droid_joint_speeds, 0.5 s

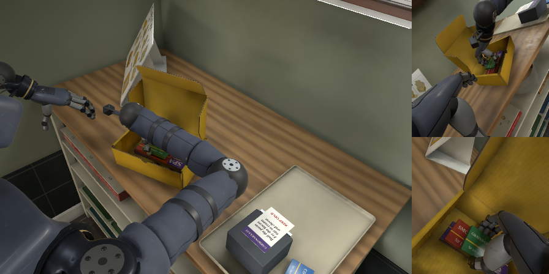R joints 81 16 -84 97 46 -88 79, 564 23 934, 0 0 -100, 100 1 0, 53, tips 15 11 124, 21 79 125, 4 80 125, -12 80 121, -27 76 109. L joints 102 83 -95 124 104 -49 -12, 449 247 1024, 12 -13 -98, -63 76 -17, 96, tips 15 24 116, 22 -118 116, 4 -119 118, -12 -119 114, -28 -114 95. Torso joints 654. Base. Camera -72 -450 1653, 69 31 -66, 44 -90 3

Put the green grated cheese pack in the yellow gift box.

[-0.02, 0.00, -0.01, -0.01, -0.03, 0.02, 0.00, 0.60, 0.002, 0.001, 0.001, 0.000, 0.000, 0.000, 0.000, 0.000, 0.000, 0.000, -0.003, 0.001, 0.000, 0.000, 0.000, 0.00, 0.00, 0.00, 0.00, 0.00, 0.00, 0.00, 0.00, 0.000, 0.000, 0.000, 0.000, 0.000, 0.000, 0.000, 0.000, 0.000, 0.000, 0.000, 0.000, 0.000, 0.000, 0.000, 0.000, 0.000, 0.000, 0.000]
